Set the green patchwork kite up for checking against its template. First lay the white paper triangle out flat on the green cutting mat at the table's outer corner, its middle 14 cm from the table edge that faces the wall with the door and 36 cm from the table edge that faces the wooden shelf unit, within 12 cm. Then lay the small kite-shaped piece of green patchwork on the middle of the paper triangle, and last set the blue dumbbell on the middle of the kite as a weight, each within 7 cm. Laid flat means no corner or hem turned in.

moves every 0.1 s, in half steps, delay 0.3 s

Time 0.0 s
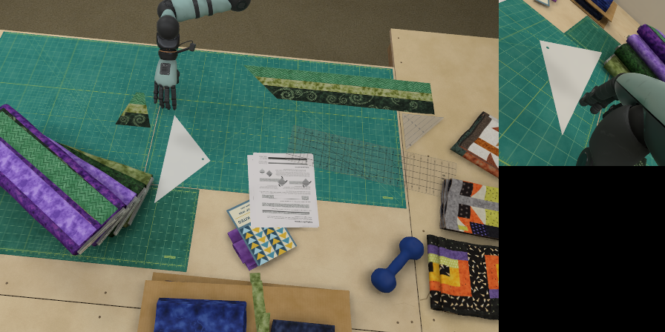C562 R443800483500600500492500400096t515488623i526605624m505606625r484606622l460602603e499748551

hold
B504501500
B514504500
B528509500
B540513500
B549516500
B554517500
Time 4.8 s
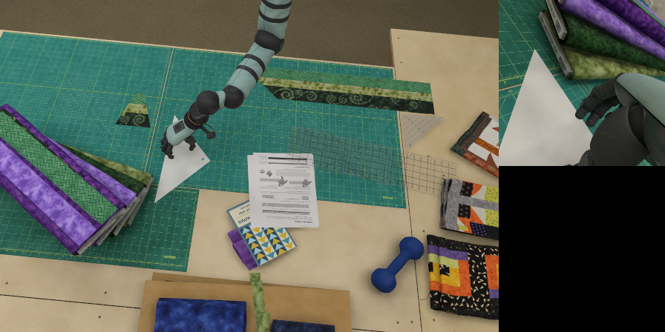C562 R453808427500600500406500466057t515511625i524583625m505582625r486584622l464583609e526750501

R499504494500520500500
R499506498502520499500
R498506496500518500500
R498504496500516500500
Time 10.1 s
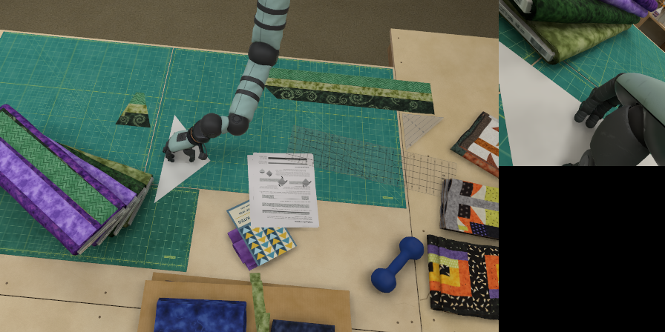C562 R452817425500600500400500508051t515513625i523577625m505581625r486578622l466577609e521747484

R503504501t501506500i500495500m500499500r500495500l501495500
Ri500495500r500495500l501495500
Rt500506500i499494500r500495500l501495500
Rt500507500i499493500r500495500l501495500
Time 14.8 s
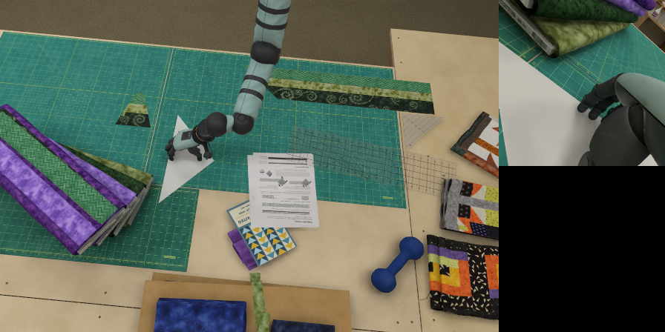C562 R456817426500600500400500508081t515498624i525594625m505595625r485595622l462593608e523747486

R501506502
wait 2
Rt501502500m500502501
R503504501
hold
R501506502
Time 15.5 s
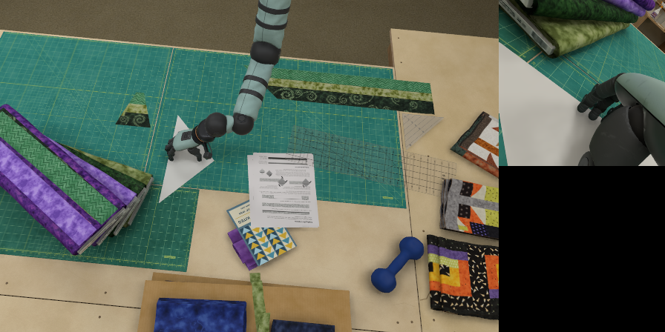C562 R456817426499600500400499508081t515498624i525594625m505594625r485595622l462593608e523747486

hold
hold
Rt500501501
R501504502
Rm500502501
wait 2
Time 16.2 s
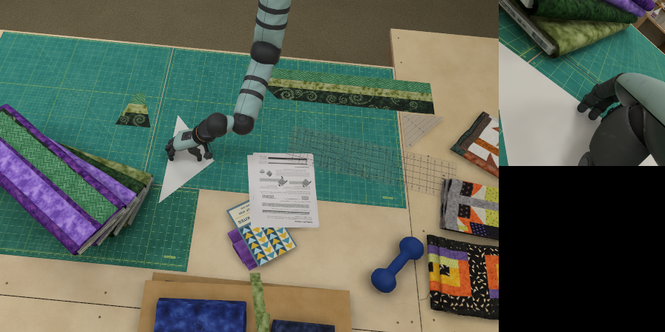C562 R456817426499600500400499508081t515499624i525594625m505595625r485595622l462593608e523747486

Rt500499500m500501500r500499500
R501506506t500503500i500497500m500499500r500496500l501497501
R502506512t500508501i500495501m500498500r501494500l501496502
R503504519t500511501i500494501m500497500
R503506523t500509500r500497500l501497501
R502506526t499505500i500499500l500499500
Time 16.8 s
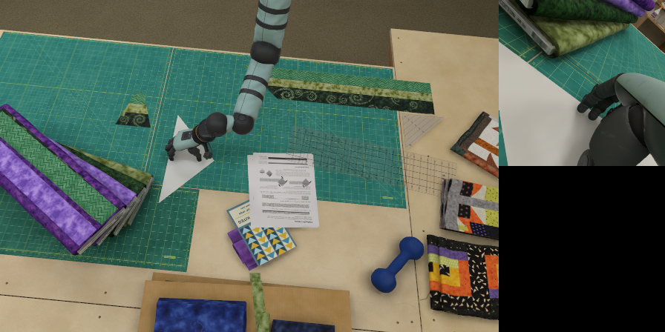C562 R456817426499600500400499508079t515499625i525593625m505594625r485593622l463591608e523747486

R501506529501500502500t499502500r500498500
R501506529t499501500r500498500l500500499
R501506529t498500500r500498500
R504506529t497494499i501506499m500503500r499508500l498509497
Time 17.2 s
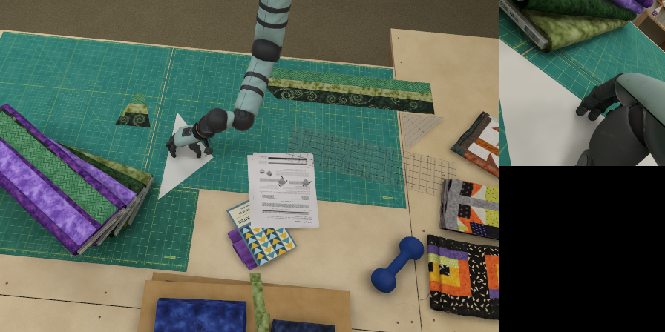C562 R457817430500600500400500508072t517504625i524589626m505593625r485589622l464586610e524748490

R503506528t497493499m500504500r499508500
R502506526t497493499m500504500
R504506521t497494499m500505500l499505498
Rt498496499
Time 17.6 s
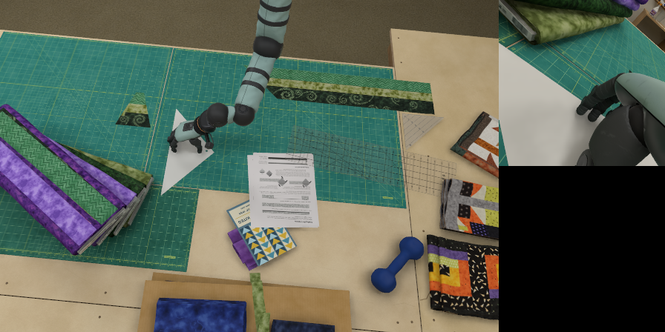C562 R457817436499600500400499508075t517502625i525592626m505592625r485591622l464587610e525749494

Rm500504500
R500504504m500504500
Rm500504500
R500506504t500499500
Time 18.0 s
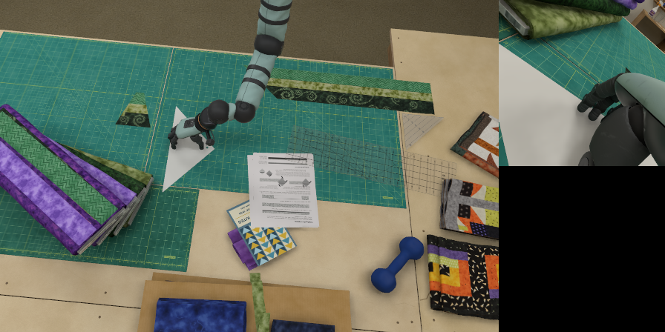C562 R457817438499600500400499508082t514497624i525595625m505594625r485595622l463592608e526750497

R501506506500498500500
R502506508500496500500t501500500m500504501
R502506512502494499500t500501500m500504501
R503508514502492499500
R501508515500492500500t499501500
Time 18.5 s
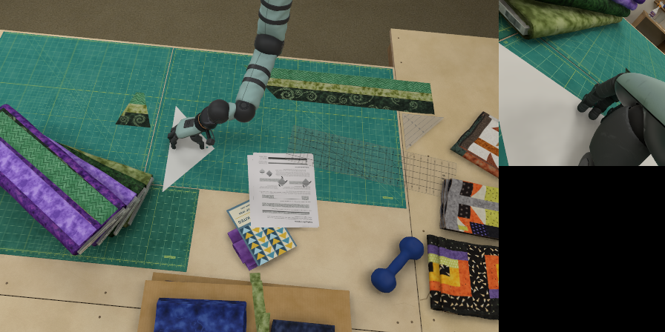C562 R457817439499600500400499507084t515496624i525595625m505595625r485595622l462592608e526750498

R501508515499492498500
R502508517501494497500t499501500m500502500
R502508517502494499500
R504508516502492499500
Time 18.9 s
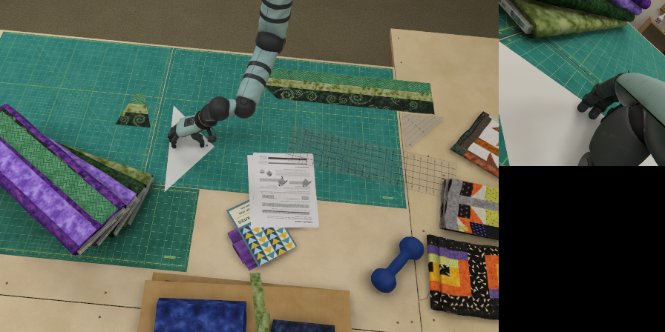C562 R457817440498600500400498501083t515498624i525595625m505596625r485595622l462592608e527750502

R504508516502492499500m500500501
R502508512500494500500t498501501
R501508511
R503508510t498501501m500499500
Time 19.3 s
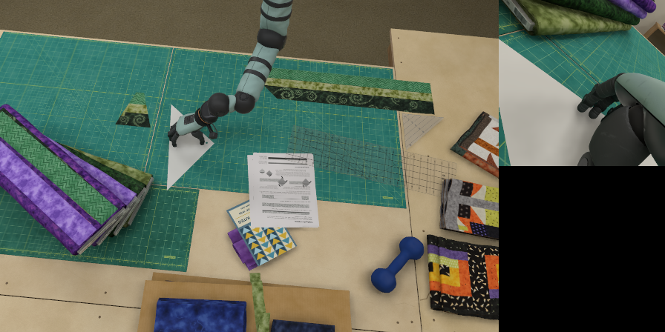C562 R457817442499600500400499496082t516499624i525595625m505597625r485595622l462592608e528750505

Rt497501500
Rm500499500
Rm500498500
hold
Rt497501500 B499500500
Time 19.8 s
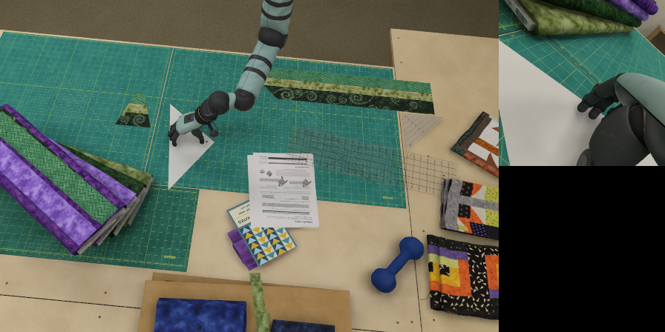C562 R457817443499600500400499494082t516499625i525595625m505597626r485595622l462593608e529750507

B498500500
Rm500497500 B497500500
B496500500
Rm500497500 B495499500
Rm500497500 B494499500
